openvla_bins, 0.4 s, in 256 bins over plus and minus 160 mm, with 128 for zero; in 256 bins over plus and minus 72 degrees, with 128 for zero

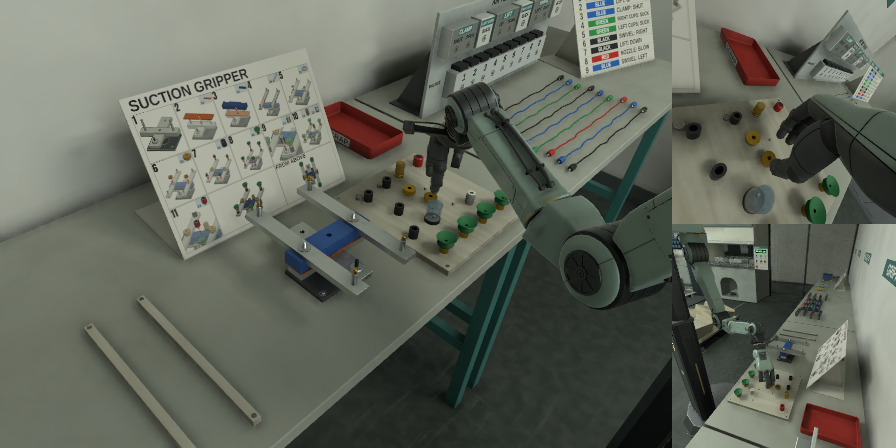R 210 -98 1120, -6 76 65, 15 -63 76, 37, tips 19 28 149, 31 84 150, 8 84 150, -13 48 80. Base. Camera 669, 6 -78 -62

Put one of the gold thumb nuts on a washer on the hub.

126 136 129 127 151 146 81 128 128 128 128 128 128 128 128 128 128 128 128 128 128 128
